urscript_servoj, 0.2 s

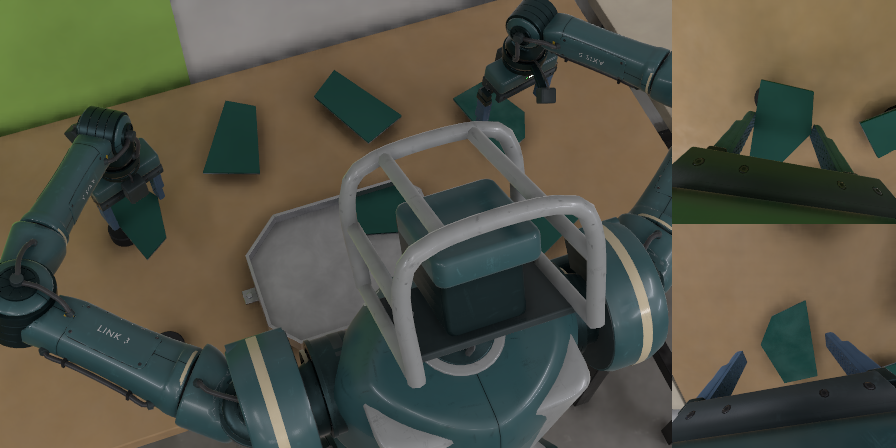R joints 97 57 -103 92 -86 83 -158, 491 -323 81, 0 0 -100, -22 98 0, 110. L joints 103 52 -113 87 -81 78 54, 513 319 80, 0 0 -100, 36 -93 0, 77. Torso joints 383. Base. Camera -300 235 1329, 47 -14 -87, -32 -95 -2
servoj([1.6958, 0.9874, -1.8034, 1.6062, -1.5013, 1.4408, -2.7539]) # right
rq_move(0) # right
servoj([1.7963, 0.8990, -1.9667, 1.5114, -1.4200, 1.3634, 0.9401]) # left
rq_move(77) # left
set_torso([0.383])
set_base([0.000, 0.000, 0.0000])

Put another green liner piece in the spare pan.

servoj([1.7032, 0.9882, -1.8003, 1.6068, -1.4972, 1.4499, -2.7545]) # right
servoj([1.8524, 0.8629, -1.9999, 1.6766, -1.4125, 1.3432, 1.0482]) # left
rq_move(86) # left
set_torso([0.378])
